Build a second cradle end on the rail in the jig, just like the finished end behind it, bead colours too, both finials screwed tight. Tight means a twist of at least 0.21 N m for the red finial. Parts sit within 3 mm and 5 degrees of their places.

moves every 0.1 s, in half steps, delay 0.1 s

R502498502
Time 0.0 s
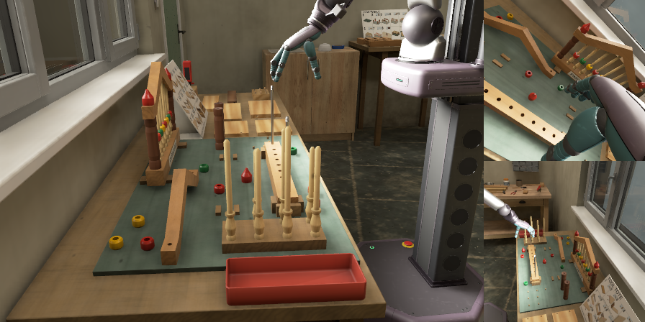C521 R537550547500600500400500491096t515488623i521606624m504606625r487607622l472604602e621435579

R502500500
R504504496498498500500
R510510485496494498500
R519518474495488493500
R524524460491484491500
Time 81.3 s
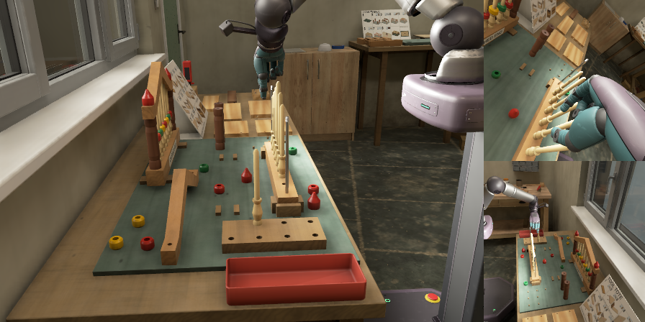C521 R512554523500600506498494600016t515525625i515568626m506544574r490540566l479539559e573463545

R494518364500468500500
R494520364498468500500
R488520365498468500500
R486520367498468500500e441534429
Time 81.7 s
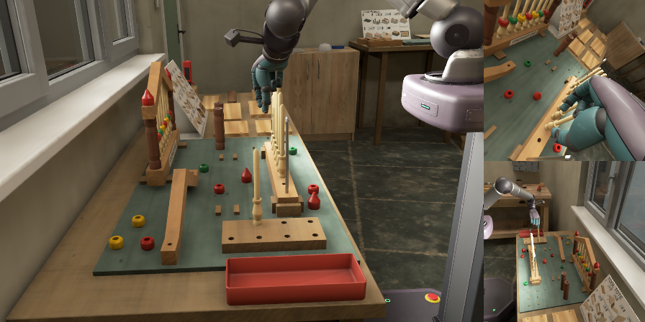C521 R510558496499600506476494597017t515525625i515569626m506544574r490540566l479539559e563466535

R482522371498468500500e443540427
R484526377500468500500e447540427
R487526391500470500500e459534434
R490522411500472502500e468526446
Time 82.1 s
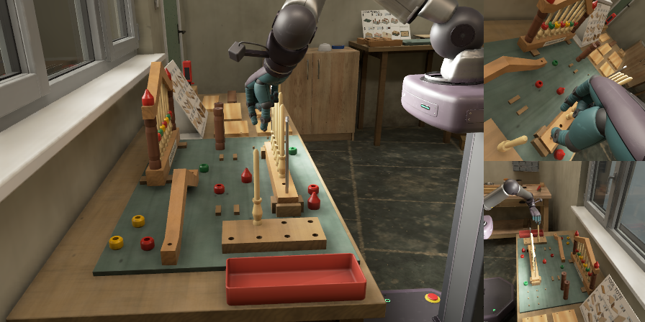C521 R507562474498600505458495590017t515525625i515569626m506544574r490540566l479539559e553472522

R497514446498480502500
hold
hold
hold
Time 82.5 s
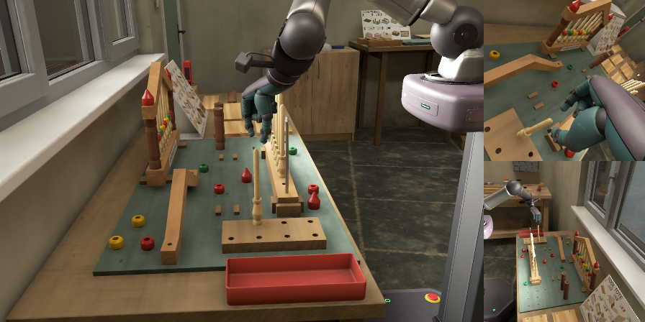C521 R506565464497600505448495585017t515525625i515569626m506544574r490540566l479539559e549475515

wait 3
R500498504
R500498506
hold
hold
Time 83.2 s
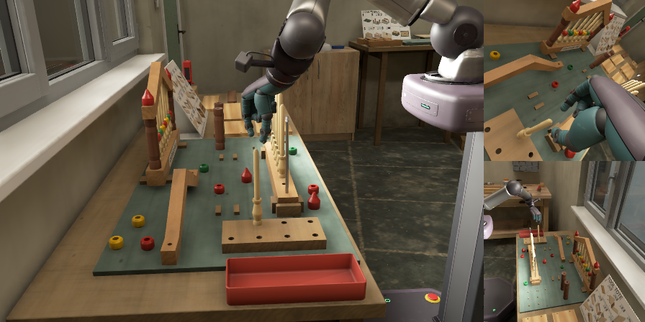C521 R506565465497600504448495585017t515525625i515569626m506544574r490540566l479539559e549475515

hold
R502518500
R500536500
R498554500
R498556500
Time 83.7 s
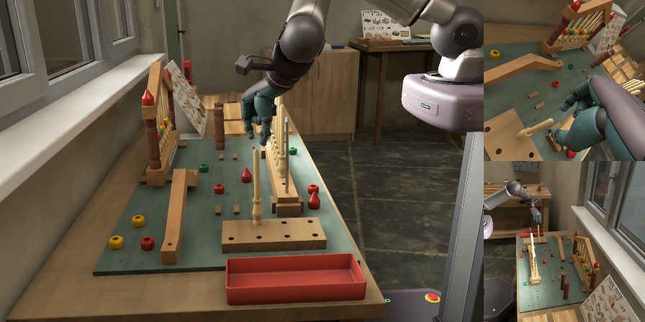C521 R506567465497600504448495585017t515525625i515569626m506544574r490540566l479539559e548477515

R500552500
R502542500500500500500
R502524502
hold
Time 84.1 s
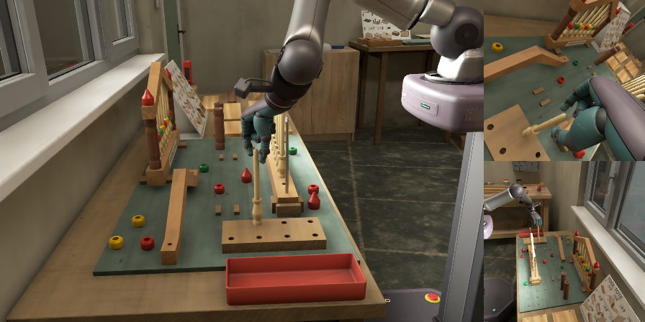C521 R505577464497600504448495585017t515525625i515569626m506544574r490540566l479539559e545482513

hold
Rt500506500i500494500
hold
Ri500493500
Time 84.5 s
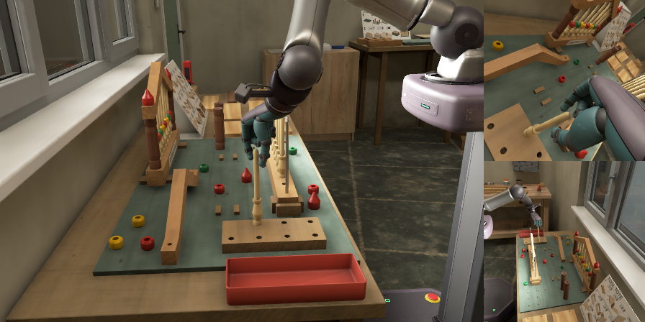C521 R505578464497600504448495585017t515525625i515569626m506544574r490540566l479539559e544483513

Rt500505500i501493500
Rt500505500i501493500
Rt500505500i501493500
Rt500505500i501493500
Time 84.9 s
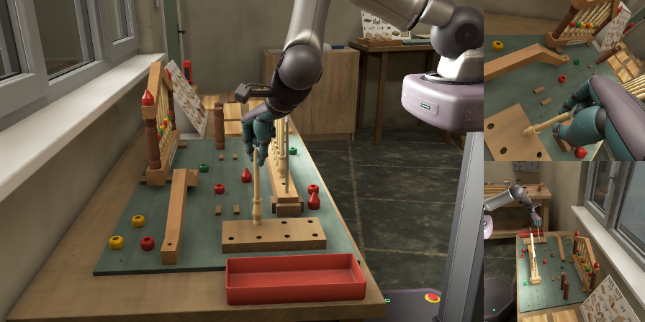C521 R505578464497600504448495585004t515533625i516559626m506544574r490540566l479539559e544483513

R502500500t500504499i500495498
Rt501508497i501491496m500500498r500500498l500500498
Rt502512496i502488495m500500497r500500497
Rt501511496i502489496m500500497l501500497
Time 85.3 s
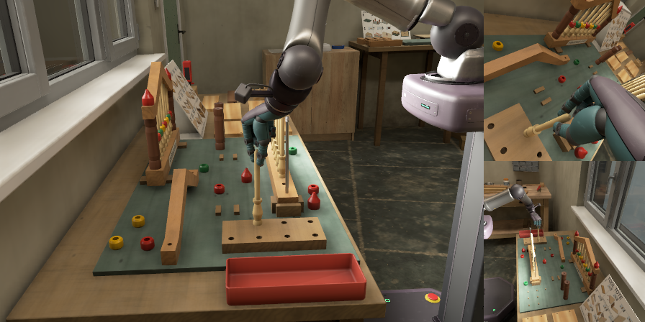C521 R505578464497600504448495585001t515534625i516557626m506544574r490540566l479539559e544483513

Rt501512496i502488496m500500497r500500497
Rm500500497r500500497l501501497
Rm500500497
Rt501511497m500500497r500500497l500500498
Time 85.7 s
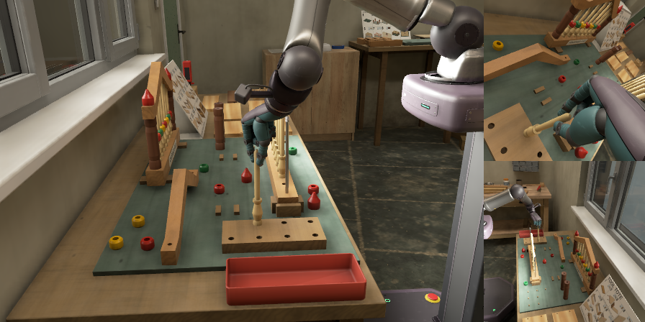C521 R505578464497600504448495585000t515535624i516556626m506544570r490540562l479539556e544483513

Rm500500497l500500498
R502496502m500500497r500501497l500500498
R502486502
R504474502m500500497r500501498l500501499
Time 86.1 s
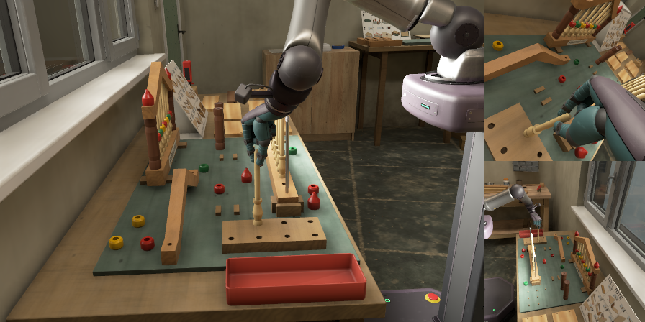C521 R505578464497600504448495585001t515534624i516556626m506544566r490540559l479540553e544483513

R504460504
R504452504
R502446504m500501499r499501499l500501499
R502450500e514480509
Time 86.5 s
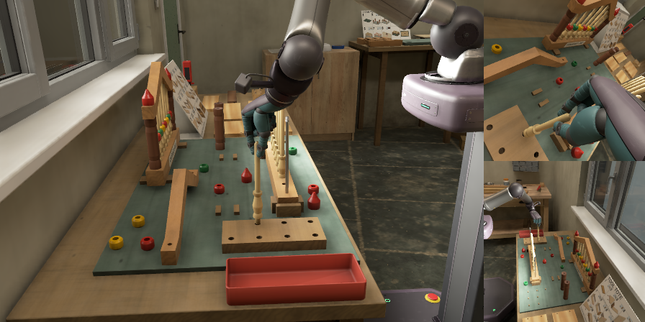C521 R506574464497600504448495585001t515534624i516556626m506544563r490541557l478541552e546479514

R502464500
hold
hold
hold
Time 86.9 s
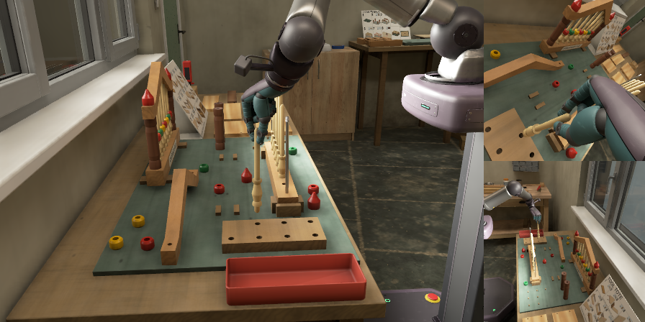C521 R506566464497600504448495585001t515534624i516556626m507545563r490542556l478542551e548476515

R509486526500504500500t502513496i502487495r500501499
R514472553500506500500t502514496i502486495
R518462583500510500500t502515495
R520460597498512500500
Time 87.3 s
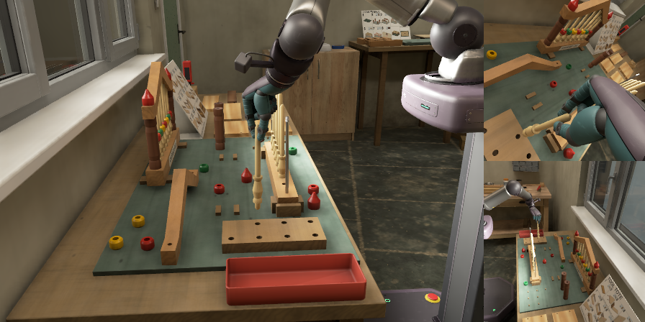C521 R506564468497600505449495586001t515534624i516556626m507545563r490543556l478542551e550474518

R525472605498516500500
R533482608498518500500i503485494e553470573
R547496604500518498500e553476569
R557504601500516498500e555476565
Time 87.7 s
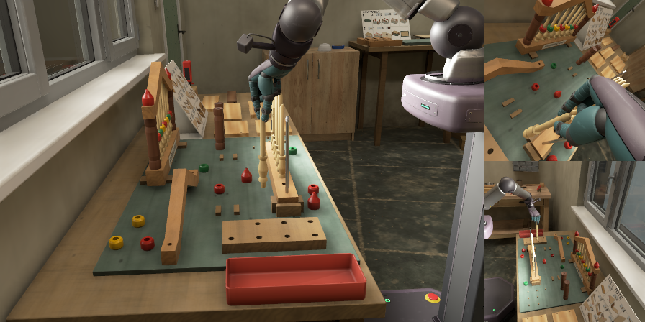C521 R510559482497600504456495589001t515535624i516556626m507545563r490543556l478542551e559467530

R562512593500514498500e555476557
R560516585500510500500e552480550
R545524564500508500500
R528526541500506500500
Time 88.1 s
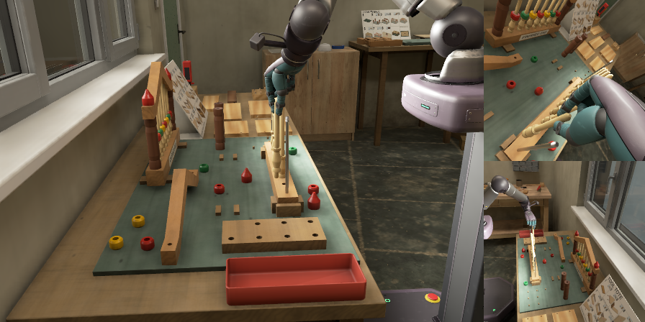C521 R520561501499600504465496594001t515535624i517556626m507545563r490543556l478542551e569463540

R513520521
hold
R504502502
hold
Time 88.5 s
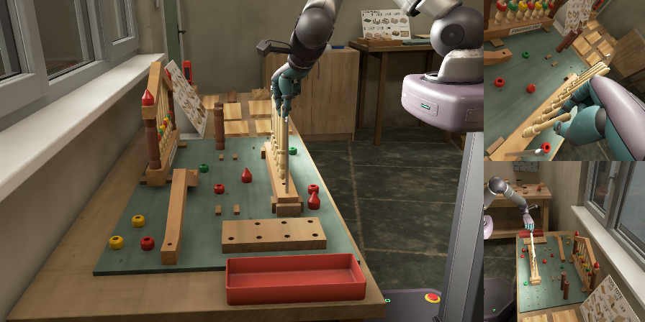C521 R523564507499600503467496594001t515535624i517556626m507545563r490543556l478542551e571463543

hold
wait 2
R500500498t503514496
hold
hold
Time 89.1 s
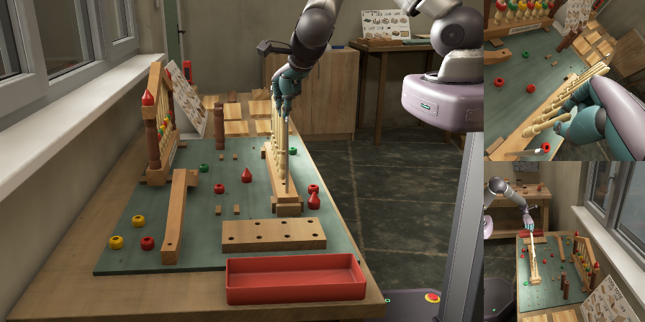C521 R524564507499600504467496594001t515535624i517556626m507545563r490543556l478542551e570463543

hold
hold
R510500502
R514502507
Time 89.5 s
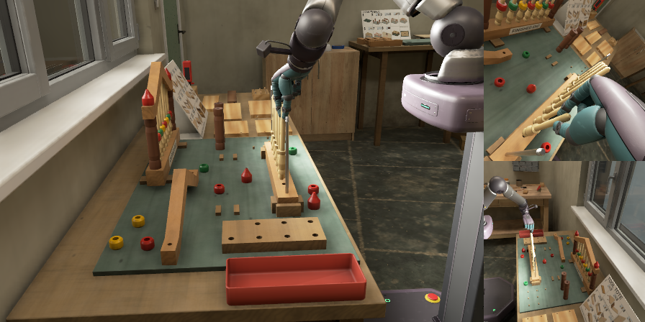C521 R523565506499600504467496594001t516535625i517556626m507545563r490543556l478542551e570464543

R516510507
R510518504
R506524502
R504528500
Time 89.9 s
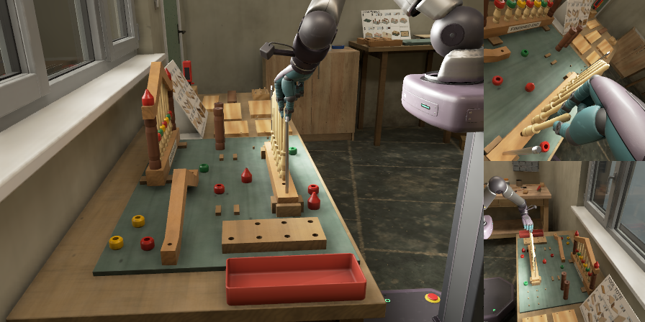C521 R525566507499600504467496594001t516535625i517556626m507545563r490543556l478542551e570464543

R502530500
R502530500
R502522502
hold
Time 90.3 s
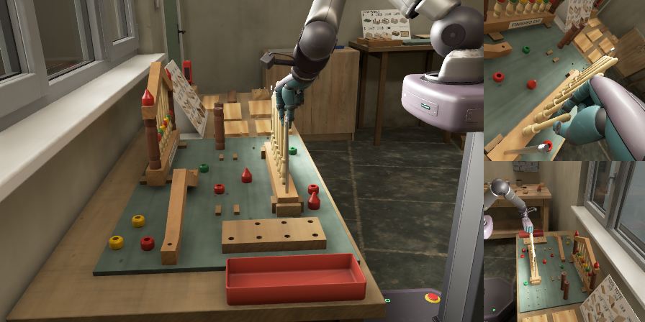C521 R525571507499600504467496594001t516535625i517556626m507545563r490543556l478542551e567467543

hold
hold
Rt501507498i500493498
Rt500501500i500499500
Rt500498500i500502500
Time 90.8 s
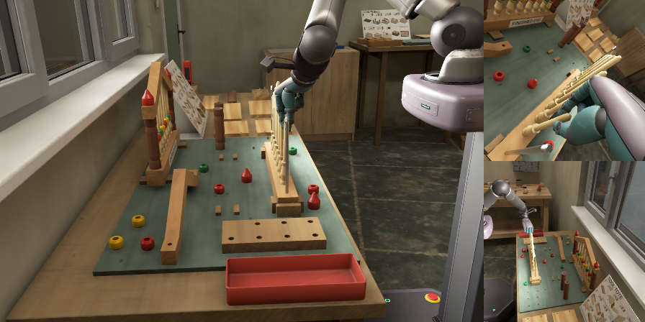C521 R525573507499600504467496594001t516534625i517556626m507545563r490543556l478542551e566467543

Rt500496500i500504500
Rt500491499i499510499m500500502r500499502l500499501
Rm500497504r501497503l501497503
Rt500497500m500499505r500498506l501498505
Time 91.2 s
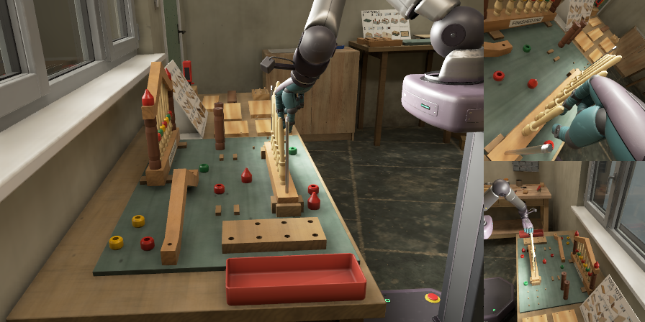C521 R525573507499600504467496594011t515528624i516563626m507545564r490542557l478541551e566467543

Ri499502500m500499507r500499504
Ri499500500m500500506r500500503l500500502
Rm500500502r500500502l500500502
R502490500m500500502r500500502
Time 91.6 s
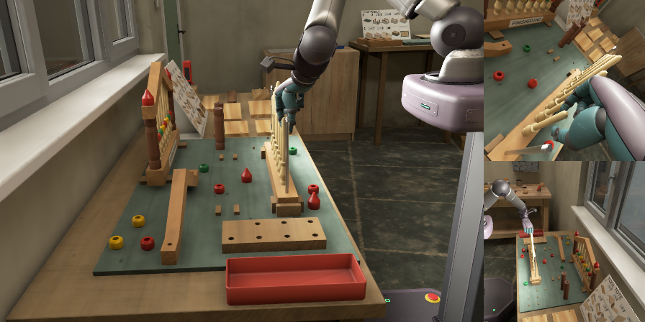C521 R525573507499600504467496594013t516527625i515567625m507543571r490540562l478539556e566467543

R502472500m500500502r500500502
R504450500500502502500r500500502l501500502
R508432498498504504500m500501502r500500502e544462504
R530442491495516512500r500500502l500500502
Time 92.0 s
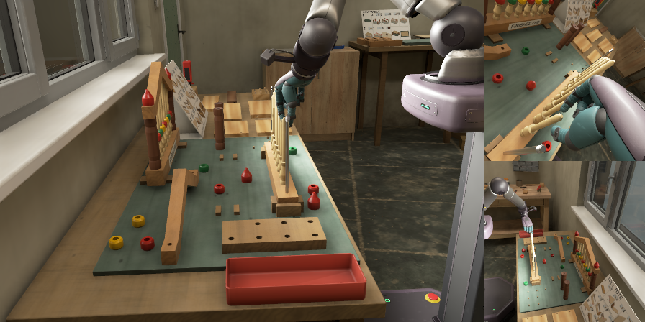C521 R526568507498600504468496595013t516527625i515567625m507543573r490540564l479539558e569465543

R565472479493532522500l500500501
R595514470492548534500t500498500i500502500
R608552467494558542500
R599584475498564548500t500494500i500505500e405550432
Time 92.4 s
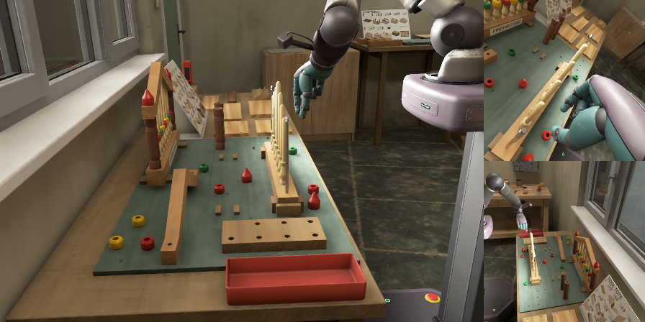C521 R536564504484599501488497599015t515526625i515568625m507544574r490540566l479539559e574459541

R577610482500568550500e372594416
R556632495506570550500t500493500i500507500e356632405
R542646510510570549500e366660402
R535648520516568545500e390672409
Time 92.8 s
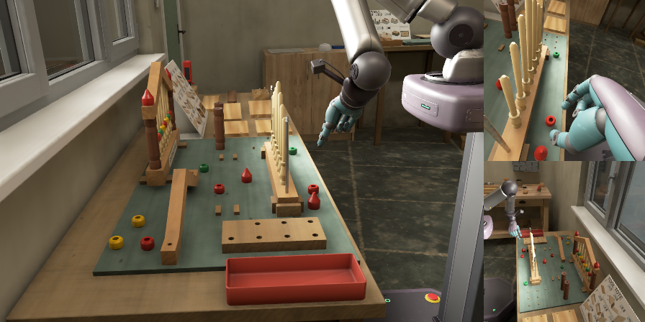C521 R548583501459590514528498596025t515520625i515574625m507544574r490540566l479539559e554472528

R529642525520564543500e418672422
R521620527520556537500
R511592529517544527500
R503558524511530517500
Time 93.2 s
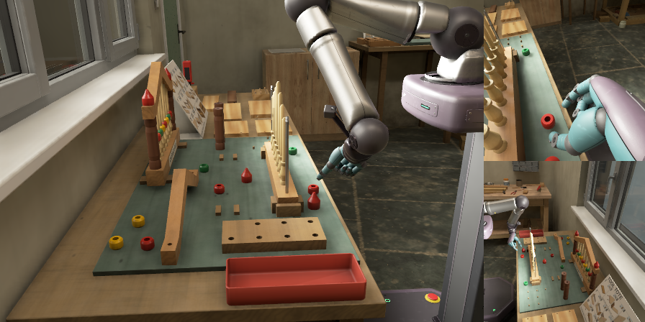C521 R552606506448575541561499579027t515518625i515576625m507544574r490540566l479539559e538501513

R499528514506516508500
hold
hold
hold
